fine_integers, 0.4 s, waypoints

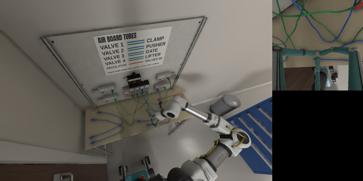R 485 -230 50, 29 28 -92, -66 -64 -40, 13, tips 0 -13 168, 11 6 168, -11 6 168. Base. Head -16 53. Camera 217 -30 865, 57 -17 -80, -28 -96 0
48503,-23020,5009,-25403,10710,-2242,1272,0,-1269,16769,1125,647,16768,-1085,642,16814,0,0,0,-2873,9295

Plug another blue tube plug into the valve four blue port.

49311,-15529,4426,-25415,3663,-1137,1315,0,-1254,16761,1085,626,16737,-1060,603,16733,0,-4,-1,-2876,9313
